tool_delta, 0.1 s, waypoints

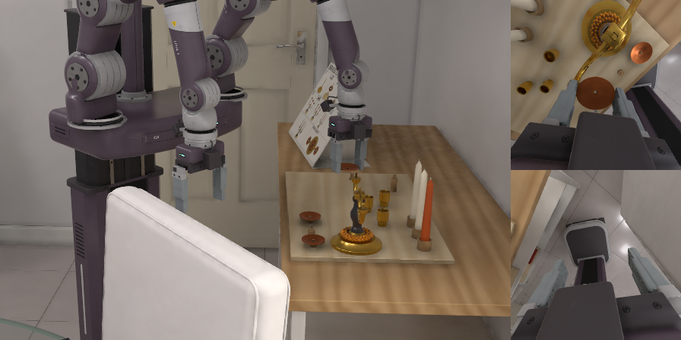R -105 555 1459, 0 100 0, -70 0 -71, 94. L 234 562 1727, -1 100 0, -91 0 -42, 55. Base. Camera 751, 1 32 95, 100 -2 0

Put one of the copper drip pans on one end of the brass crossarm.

R500499500500500500500 L509463502500500497490 B500500500
